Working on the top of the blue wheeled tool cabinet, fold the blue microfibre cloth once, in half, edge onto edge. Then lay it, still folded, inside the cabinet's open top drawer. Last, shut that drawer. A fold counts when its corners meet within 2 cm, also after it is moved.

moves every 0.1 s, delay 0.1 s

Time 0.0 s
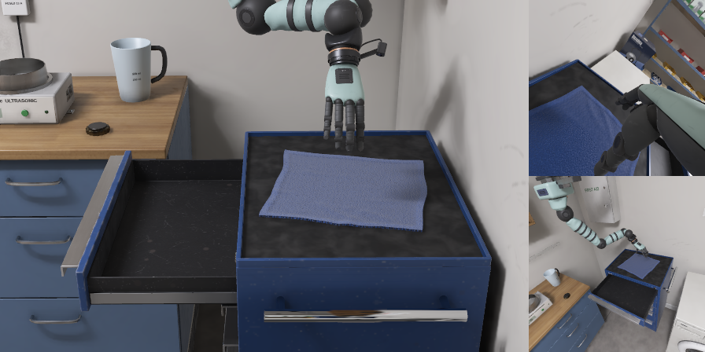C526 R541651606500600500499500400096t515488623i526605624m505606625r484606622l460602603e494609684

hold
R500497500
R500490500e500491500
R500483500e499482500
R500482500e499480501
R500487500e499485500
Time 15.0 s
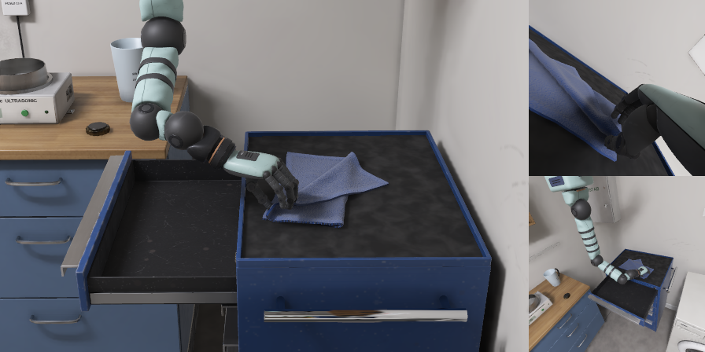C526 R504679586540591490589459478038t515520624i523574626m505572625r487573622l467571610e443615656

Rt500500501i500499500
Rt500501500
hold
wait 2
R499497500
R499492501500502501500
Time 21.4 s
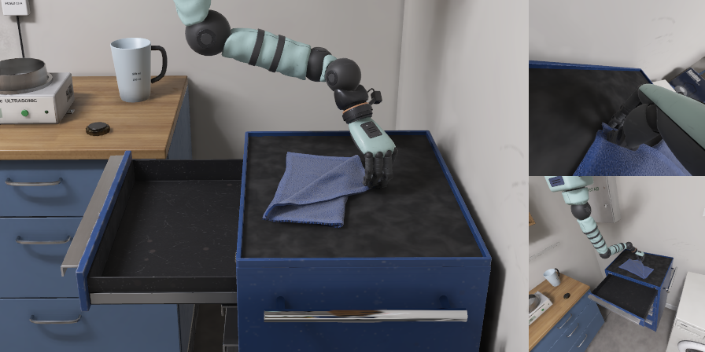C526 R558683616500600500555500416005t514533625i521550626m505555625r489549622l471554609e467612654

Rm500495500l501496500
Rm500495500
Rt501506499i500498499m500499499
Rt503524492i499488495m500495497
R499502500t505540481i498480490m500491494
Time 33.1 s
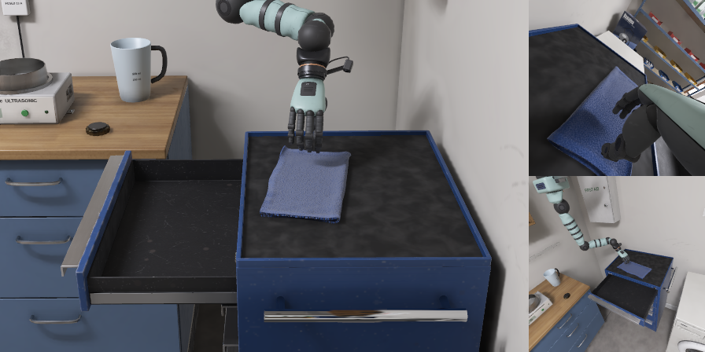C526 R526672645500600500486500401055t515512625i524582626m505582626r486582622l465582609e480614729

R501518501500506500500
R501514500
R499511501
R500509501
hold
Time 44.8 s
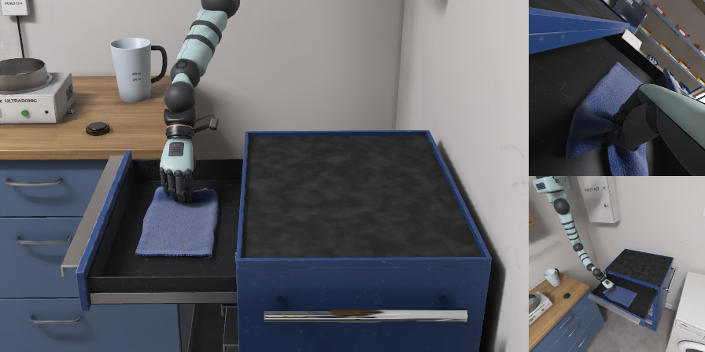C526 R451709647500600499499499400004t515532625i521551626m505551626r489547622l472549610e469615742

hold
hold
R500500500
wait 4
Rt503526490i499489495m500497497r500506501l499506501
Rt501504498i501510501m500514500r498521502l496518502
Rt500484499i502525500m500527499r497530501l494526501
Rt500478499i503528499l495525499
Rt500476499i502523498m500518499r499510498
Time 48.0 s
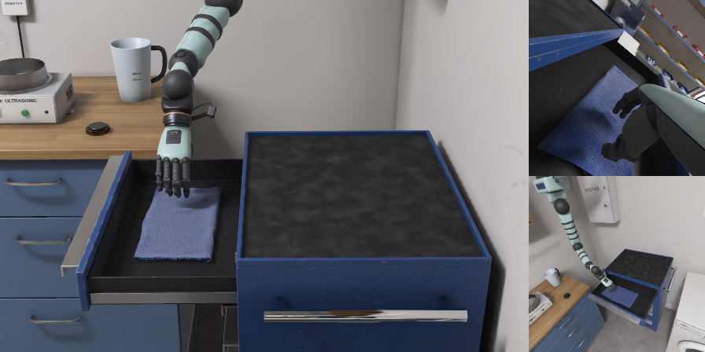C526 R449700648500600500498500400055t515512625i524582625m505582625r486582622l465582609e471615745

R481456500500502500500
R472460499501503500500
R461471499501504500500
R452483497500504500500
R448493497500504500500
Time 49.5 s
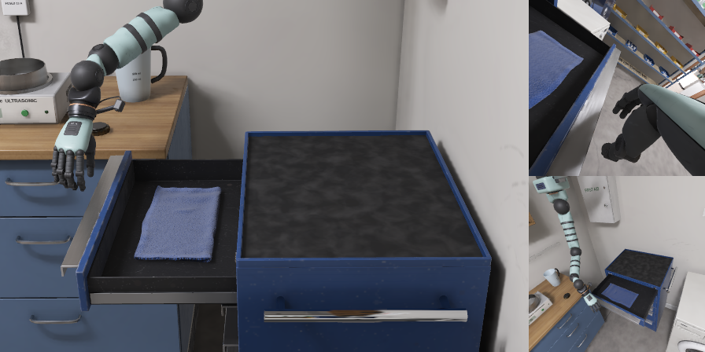C526 R393695643500600500482500402055t515512625i524582625m505582625r486582622l465582609e447612723

R500508499
hold
hold
hold
R502500500
R506500500
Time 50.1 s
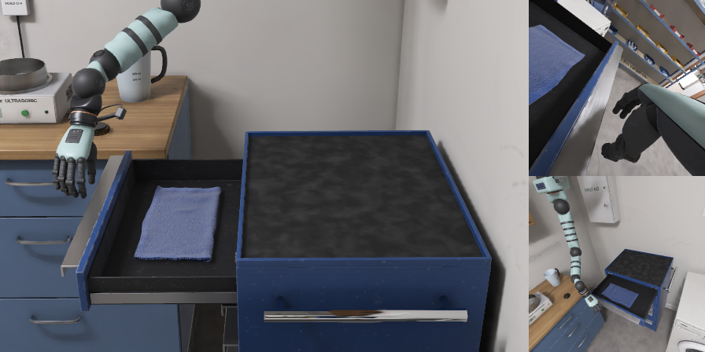C526 R393698643500600499482499402055t515512625i524582625m505582625r486582622l465582609e446611721

R511500500
R516501500501500499500
R519500499
R521500499
R525501499
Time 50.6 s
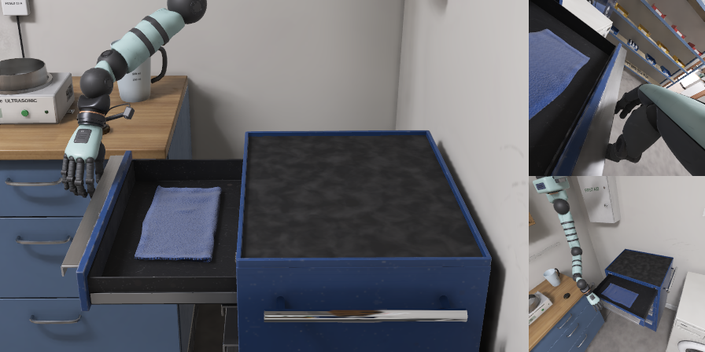C526 R399698643500600500482500402055t512512624i524582625m505582625r486582622l465582609e450613724

R526501499t505499500
R526501499t505500500
R531501498500500500500t505500500
R537501497500499500500t505501500
R543501496500498500500t506501500
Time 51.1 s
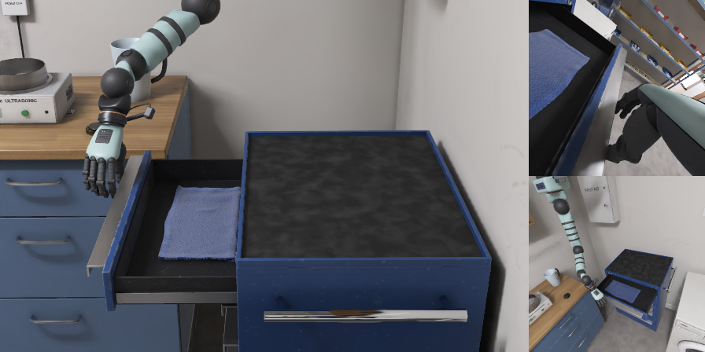C526 R412698642500600500483500402056t512511624i524582625m505582625r486582622l465582609e459614729

R545501496
R546501496500499500500t506503501
R546501496500498500500
R545500495t505504501
R545500495499499500500
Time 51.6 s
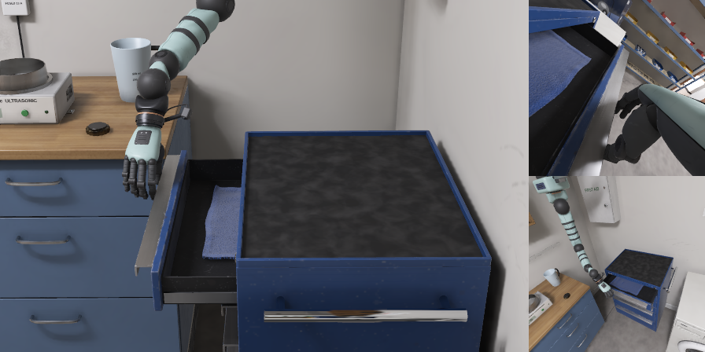C526 R433698641500600501486501401057t515510624i524582625m505582625r486582622l465582609e467615736

R545501496499498499500t501504500i500498500m500499500
R544501496t500508499i500496500m500498500
R539500496500499500500t500512499i500494500m500497500
R534500496t500508499i500497500
R527500497500499500500t500502500i500500499
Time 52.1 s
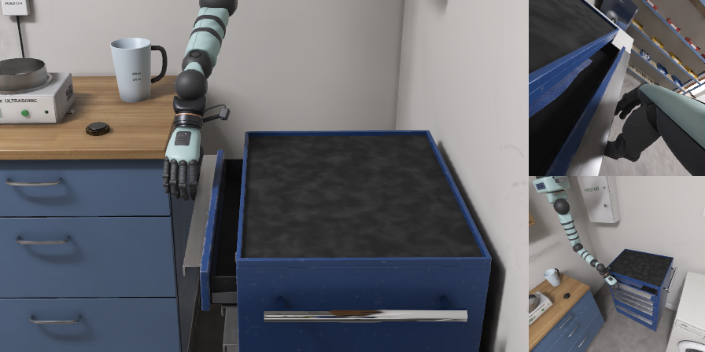C526 R458698639500600501489501401047t515518624i523578625m505580625r486582622l465582609e468615741

R522501498t500497500i500503500m500501500
R515500498500499500500t500495500
R509500498t500495500i500504500
R504500499m500501500
Rt500496500i500504500
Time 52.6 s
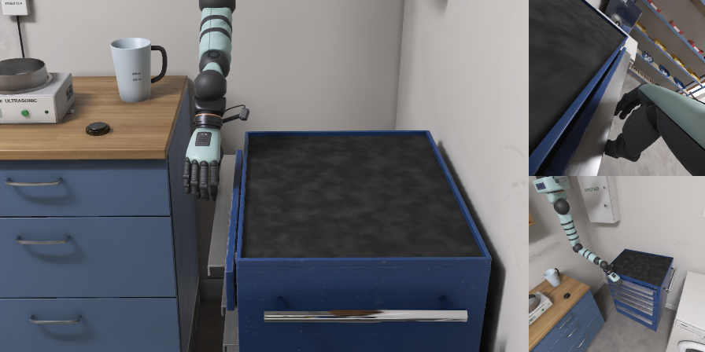C526 R467699638500600501490501401048t515517624i523578625m505580625r486582622l465582609e467615741

Rt500496500i500504500m500501500
Ri500504500m500501500
R502500499i500504500
R504500499
R506499499
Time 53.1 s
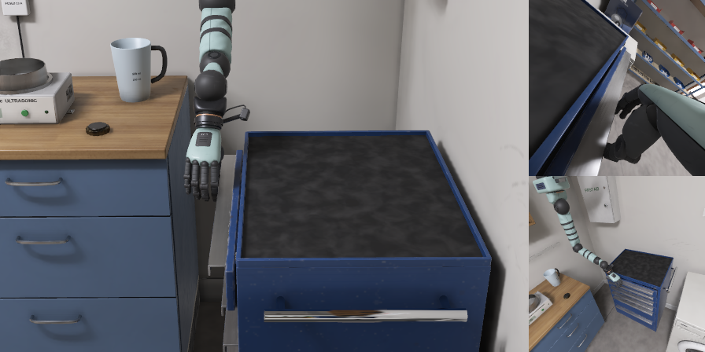C526 R468699638500600501490501401054t515512624i524581625m505582625r486582622l465582609e467615741

R508499499i500503500
R507500499
R506500499
R505500500i500499500
R506500500i500498500
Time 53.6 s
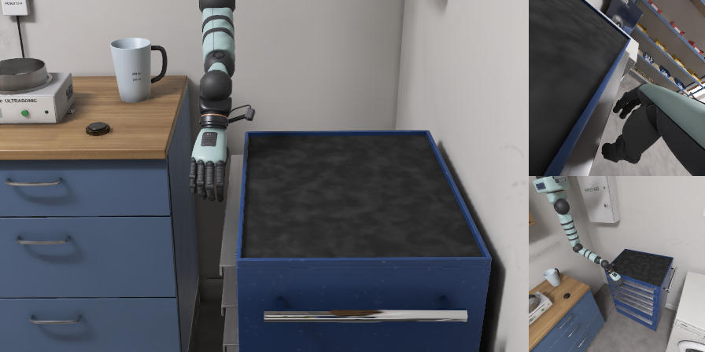C526 R471698638500600501490501400056t515512624i524584625m505582625r486582622l465582609e467615741

R506500500
R506500500
R505500500
R507500500i500499500
R509500500
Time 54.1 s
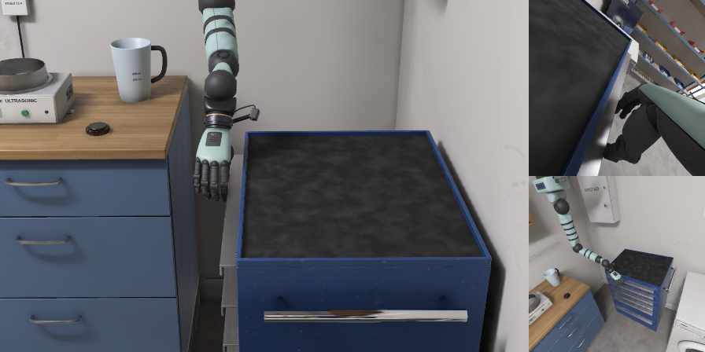C526 R473698638500600501490501401055t515512624i524582625m505582625r486582622l465582609e467615741

R511500500t501500501
R502500500500499500500
hold
Rt502500500
hold
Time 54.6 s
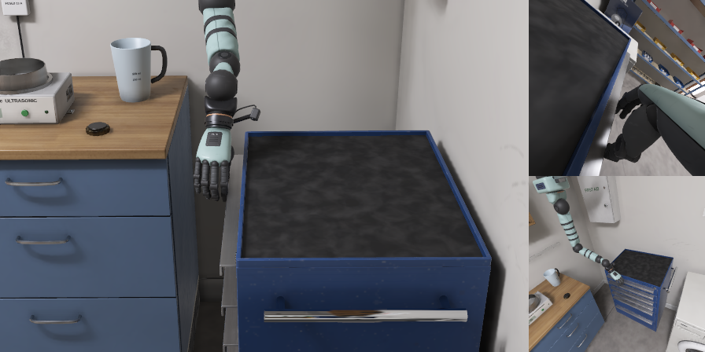C526 R473698638500600501488501401056t514512625i524582625m505582625r486582622l465582609e467615741

Ri500499501
hold
R502500500500498500500i500498500
R495500500
R487498500
R476490501
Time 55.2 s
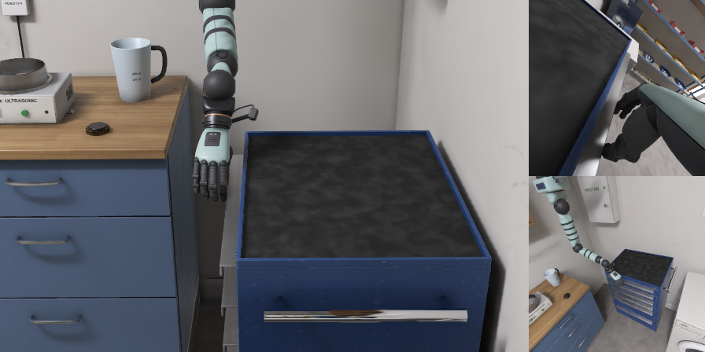C526 R472698638500600501490501400055t516511624i524581625m505582625r486582622l465582609e467615741

R469480501t499500500i500501500
R468470500
R471463500
R476460500
R482462500
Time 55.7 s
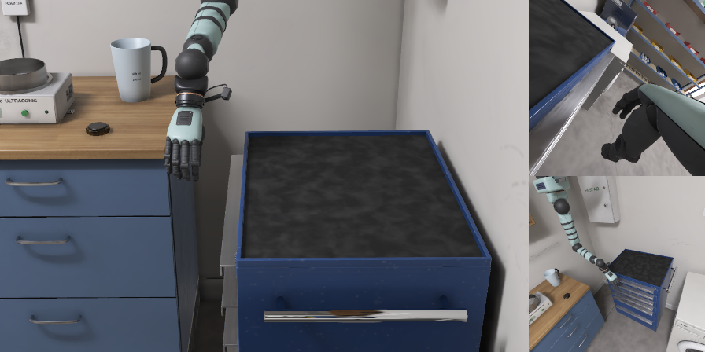C526 R456683638500600501490501400055t515511624i524581625m505582625r486582622l465582609e469615744

R489469500
R493478501500500500500
R497488500
hold
hold
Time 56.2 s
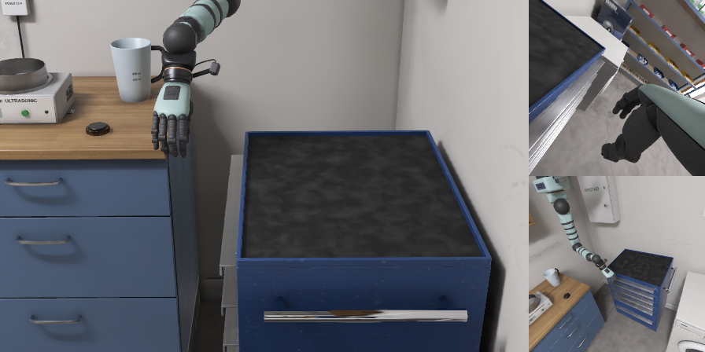C526 R451671638500600500490500400055t515511624i524581625m505582625r486582622l465582609e470615745

hold
hold
hold
hold
hold
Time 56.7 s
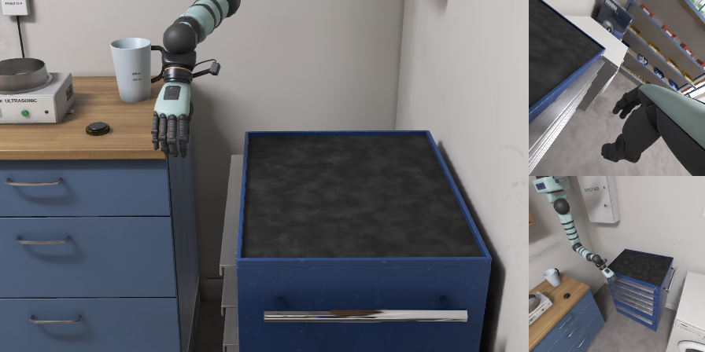C526 R452671638500600500490500400055t515511624i524581625m505582625r486582622l465582609e470615745

hold
hold
hold
hold
hold
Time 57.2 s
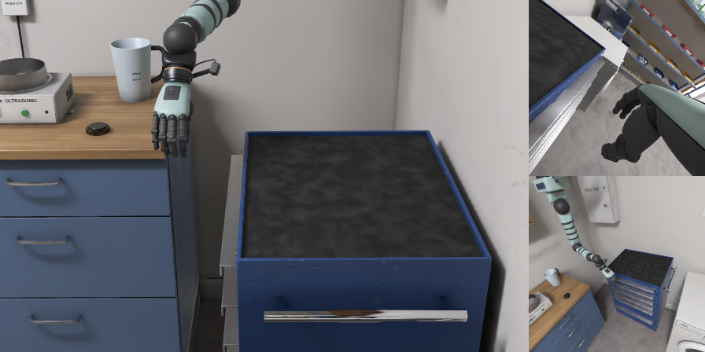C526 R452671638500600500490500400055t515511624i524581625m505582625r486582622l465582609e470615745

done
